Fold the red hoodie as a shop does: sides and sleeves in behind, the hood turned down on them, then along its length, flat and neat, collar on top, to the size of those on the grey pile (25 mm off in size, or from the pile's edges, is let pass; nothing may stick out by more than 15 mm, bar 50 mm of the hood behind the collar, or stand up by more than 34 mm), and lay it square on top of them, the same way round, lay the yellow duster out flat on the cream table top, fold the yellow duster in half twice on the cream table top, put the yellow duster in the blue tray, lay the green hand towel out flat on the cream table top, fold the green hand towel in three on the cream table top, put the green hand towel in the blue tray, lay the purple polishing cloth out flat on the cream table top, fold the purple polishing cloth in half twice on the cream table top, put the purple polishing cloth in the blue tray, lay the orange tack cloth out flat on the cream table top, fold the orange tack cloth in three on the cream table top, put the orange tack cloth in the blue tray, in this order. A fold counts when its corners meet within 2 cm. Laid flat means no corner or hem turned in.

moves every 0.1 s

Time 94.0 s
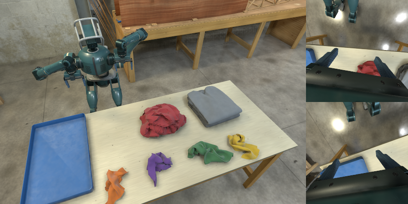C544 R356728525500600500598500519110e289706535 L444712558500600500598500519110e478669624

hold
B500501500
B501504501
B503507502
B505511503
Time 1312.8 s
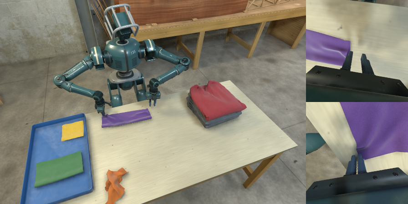C544 R401784503500600506510506401006e331713521 L500773517493599488597510522026e564704566

R499501498
R499501497
R499501497
R499501497
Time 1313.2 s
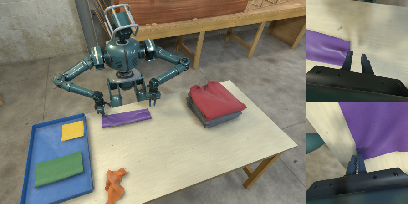C544 R400784502500600506510506401006e331713521 L500773517493599488597510522026e564704566

R498501497
R498501496
R499501496
R499501497
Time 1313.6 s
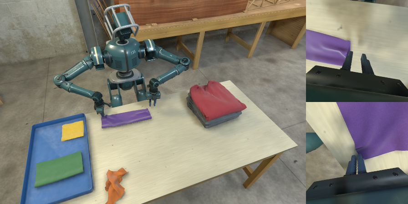C544 R400784500500600506510506401006e331713521 L500773517493599488597510522026e564704566

R499501498
hold
hold
R500494499
R502486500499498500514
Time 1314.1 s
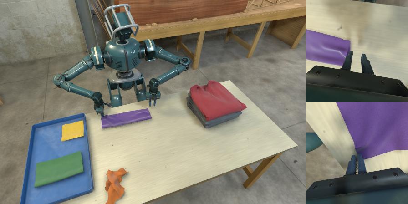C544 R400783500500600506510506401006e330712521 L500773517493599488597510522026e564704566

R508478501498493500500
R514474501497487500500
R517472501497484500500
R516474502497485499500
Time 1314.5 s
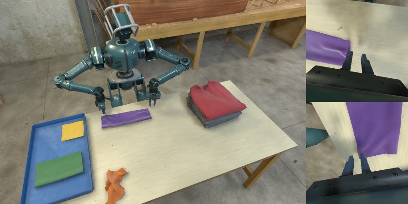C544 R405772500499600501527502404020e333711518 L500773517493599488597510522026e564704566

R510484501499491499500
hold
R500500500500500500500
hold
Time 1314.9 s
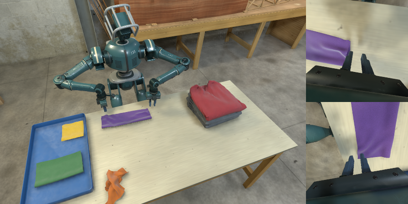C544 R407768501500600500534500406020e334710517 L500773517493599488597510522026e564704566

R502500500500499500510 L501499500500499501500
R514498500500494500500 L507496501501493503500
R527496501500488500500 L513492502503488505500
R531495501500485501500 L516490503504486506500
